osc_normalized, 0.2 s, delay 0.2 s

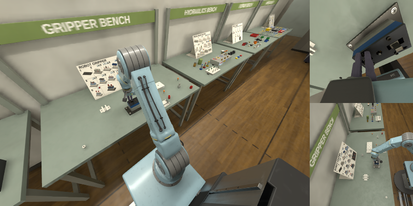R 573 -68 96, 0 0 -100, -47 -88 0, 8. Base. Camera 2 135 665, 54 -42 -73, -62 -78 0

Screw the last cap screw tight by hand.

[-0.013, -0.009, 0.003, -0.001, 0.001, 0.702, 0.39, 0.000, 0.000, 0.000]
